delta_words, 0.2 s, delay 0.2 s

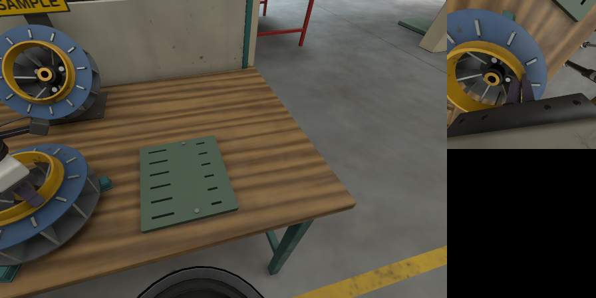R -366 378 219, 0 100 0, 87 1 -50, 5. Base. Camera 500, 0 73 68, 100 0 0

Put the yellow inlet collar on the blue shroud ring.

R down 2 near 1 tipaway 1 tipleft 1 close 5 B500500500
